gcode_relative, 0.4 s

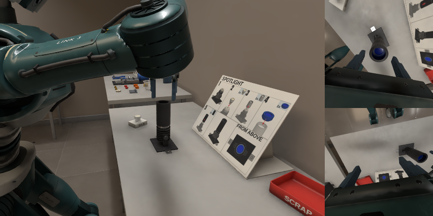R 394 -136 331, 0 0 -100, 0 100 0, 110. L 482 77 213, 0 0 -100, 73 -69 0, 76. Base. Camera 209 -683 419, 32 90 -30, 94 -33 0

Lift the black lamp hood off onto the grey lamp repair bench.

T2 G91 G1 X-0.3 Y-0.1 Z-20.5 A0.0 B-0.1 C-16.1 S75.8
